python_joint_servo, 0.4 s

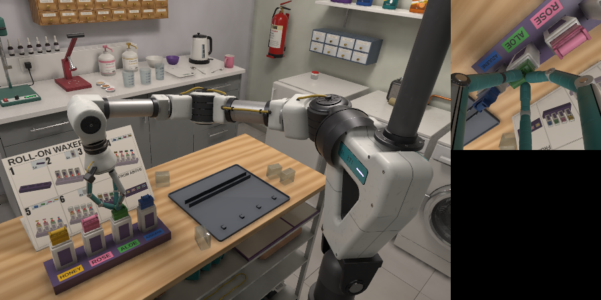R joints 76 42 -68 71 -105 106 -117, 597 -270 172, -10 -7 -99, 80 -60 -4, 6, tips 0 -12 199, 5 3 196, -9 5 198. Torso joints 443. Base. Camera 395 517 811, -13 -86 -49, -99 11 6
arm.servo_j([1.331, 0.725, -1.180, 1.243, -1.839, 1.843, -2.042])
arm.gripper.move(0.006)
arm.move_thumb(0.000, -0.012, 0.199)
arm.move_index(0.005, 0.003, 0.196)
arm.move_middle(-0.009, 0.005, 0.198)
torso.move(0.443)
base.move(0.000, 0.000, 0.000)

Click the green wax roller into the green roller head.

arm.servo_j([1.331, 0.726, -1.181, 1.242, -1.839, 1.843, -2.043])
arm.gripper.move(0.000)
arm.move_thumb(-0.001, -0.006, 0.197)
arm.move_index(0.003, 0.001, 0.196)
arm.move_middle(-0.001, -0.002, 0.195)
